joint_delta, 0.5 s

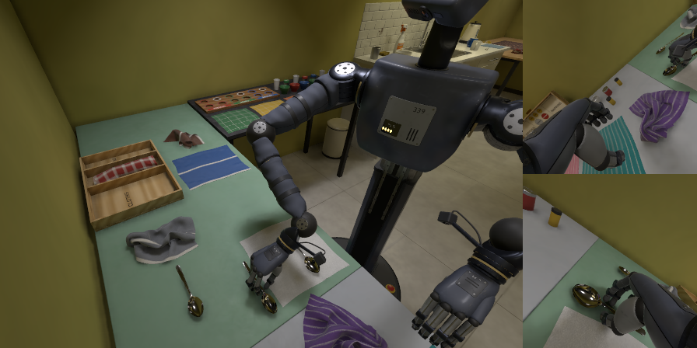R joints 68 23 -109 87 14 -71 116, 598 -101 20, 24 -1 -97, 92 -31 23, 16, tips 15 32 124, 24 63 126, 6 63 125, -10 40 66, -22 39 59. L joints 33 70 -47 130 36 -58 46, 482 251 188, 17 0 -99, -95 27 -16, 60, tips 15 -10 124, 21 -84 126, 4 -84 125, -12 -84 121, -27 -87 109. Torso joints 759. Base. Camera 890 148 732, -59 -53 -61, -68 74 2

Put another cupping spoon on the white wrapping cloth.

R500500500500500500500495t500504501i498497500m498497500r500500500l500500500 L500500500500500500500501t500500500i500500500m500500500r500500500l500500500 B500500500
